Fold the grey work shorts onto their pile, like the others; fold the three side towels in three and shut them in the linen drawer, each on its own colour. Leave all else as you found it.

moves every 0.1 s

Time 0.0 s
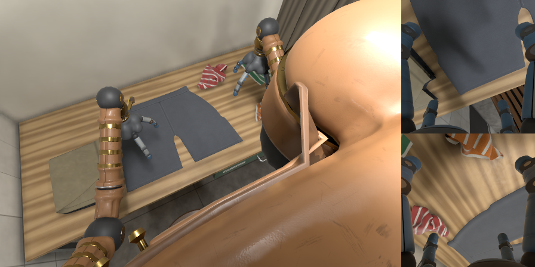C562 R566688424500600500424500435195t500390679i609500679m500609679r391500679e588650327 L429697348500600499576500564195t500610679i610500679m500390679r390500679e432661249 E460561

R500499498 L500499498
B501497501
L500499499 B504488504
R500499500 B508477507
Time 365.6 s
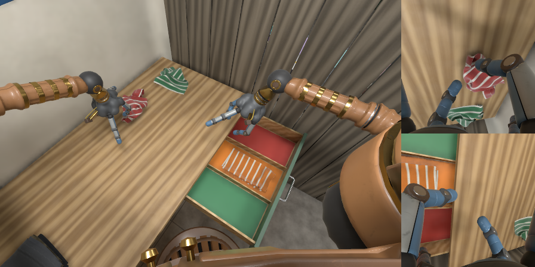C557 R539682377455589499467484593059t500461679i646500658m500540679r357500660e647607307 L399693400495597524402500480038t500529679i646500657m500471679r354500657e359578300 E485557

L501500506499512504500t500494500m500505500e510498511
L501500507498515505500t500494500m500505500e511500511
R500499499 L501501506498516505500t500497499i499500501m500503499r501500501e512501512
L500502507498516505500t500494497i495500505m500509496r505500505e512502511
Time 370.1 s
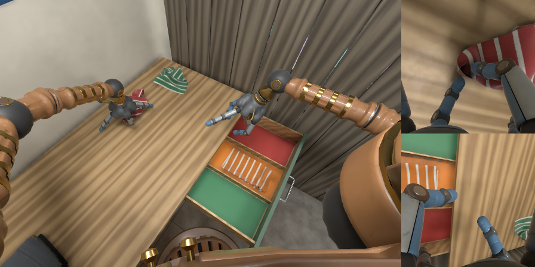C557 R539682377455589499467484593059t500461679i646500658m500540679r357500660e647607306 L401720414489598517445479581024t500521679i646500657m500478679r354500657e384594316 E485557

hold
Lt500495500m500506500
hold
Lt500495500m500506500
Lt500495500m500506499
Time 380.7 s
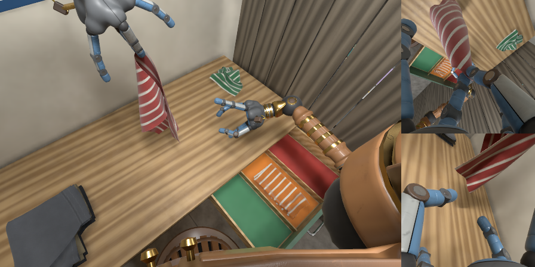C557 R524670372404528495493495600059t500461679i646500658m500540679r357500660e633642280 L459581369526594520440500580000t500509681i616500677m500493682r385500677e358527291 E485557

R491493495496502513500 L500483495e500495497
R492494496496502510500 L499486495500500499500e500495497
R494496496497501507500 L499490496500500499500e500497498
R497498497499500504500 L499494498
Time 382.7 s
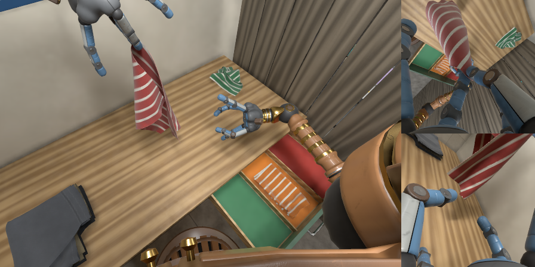C557 R521668370401514496496500600059t500461679i646500658m500540679r357500660e626649275 L459575368528594521440500580000t500509681i616500677m500493682r385500677e358524290 E485557

hold
hold
hold
hold
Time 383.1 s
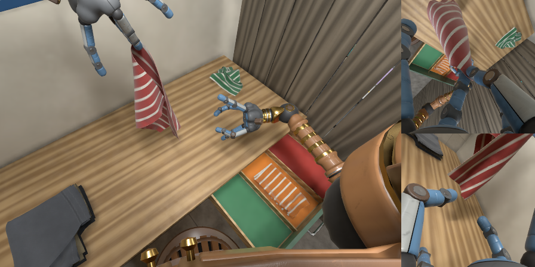C557 R521668370401514496496500600059t500461679i646500658m500540679r357500660e626649275 L459575368528594521440500580000t500509681i616500677m500493682r385500677e358524290 E485557

hold
hold
hold
hold
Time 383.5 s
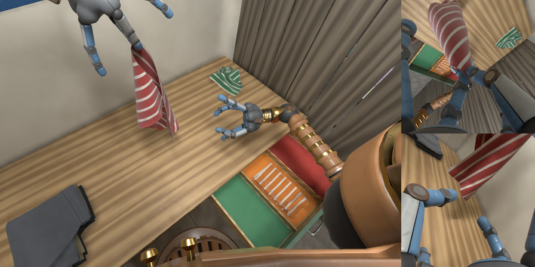C557 R521668370401514496496500600059t500461679i646500658m500540679r357500660e626649275 L459575368528594521440500580000t500509681i616500677m500493682r385500677e358524290 E485557

hold
hold
hold
hold
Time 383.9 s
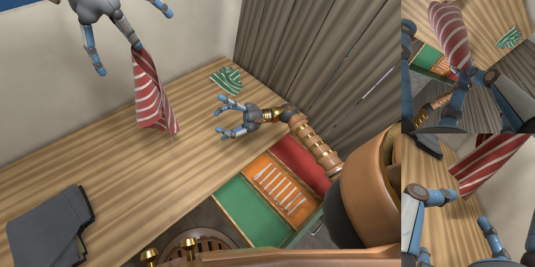C557 R521668370401514496496500600059t500461679i646500658m500540679r357500660e626649275 L459575368528594521440500580000t500509681i616500677m500493682r385500677e358524290 E485557

hold
hold
hold
hold
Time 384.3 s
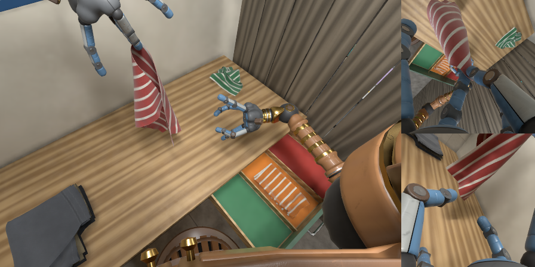C557 R521668370401514496496500600059t500461679i646500658m500540679r357500660e626649275 L459575368528594521440500580000t500509681i616500677m500493682r385500677e358524290 E485557

hold
hold
hold
hold
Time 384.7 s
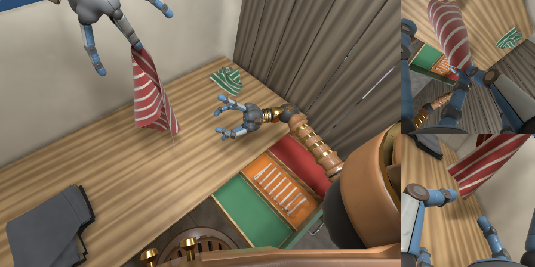C557 R521668370401514496496500600059t500461679i646500658m500540679r357500660e626649275 L459575368528594521440500580000t500509681i616500677m500493682r385500677e358524290 E485557

hold
hold
hold
hold
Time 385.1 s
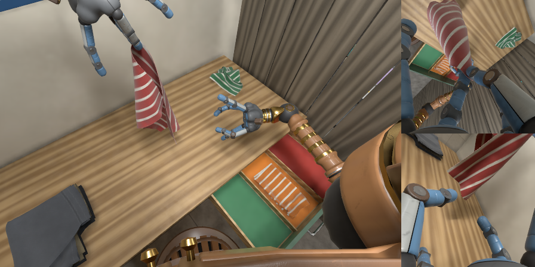C557 R521668370401514496496500600059t500461679i646500658m500540679r357500660e626649275 L459575368528594521440500580000t500509681i616500677m500493682r385500677e358524290 E485557

hold
hold
hold
hold
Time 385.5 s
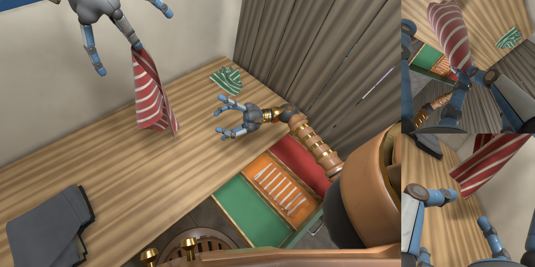C557 R521668370401514496496500600059t500461679i646500658m500540679r357500660e626649275 L459575368528594521440500580000t500509681i616500677m500493682r385500677e358524290 E485557

hold
hold
hold
Re495503500
Re486510497
